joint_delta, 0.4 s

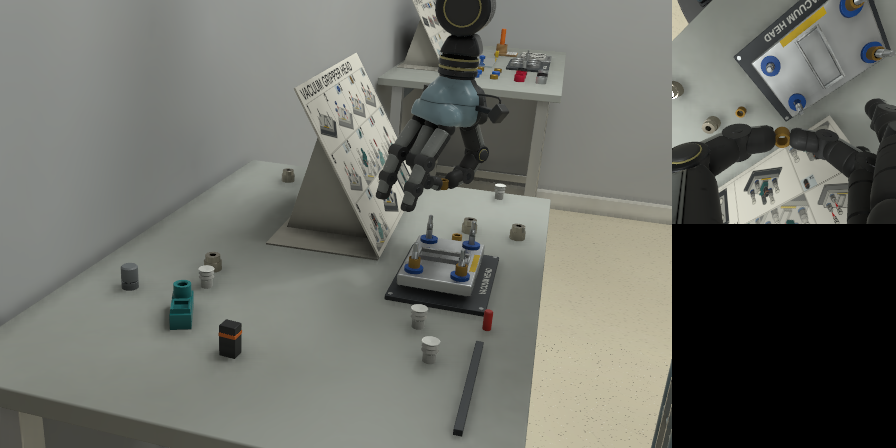R joints -3 76 -2 136 -6 -33 -52, 357 10 120, 2 3 -100, 51 86 4, 11, tips 0 -20 157, 30 94 177, 0 14 160, -30 95 176. Torso joints 910. Base. Camera 49 1141 488, 37 -86 -35, -91 -41 5

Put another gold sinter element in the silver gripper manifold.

R474530514463521506511489t500506497i500501500m500489494r500500500 B500500500
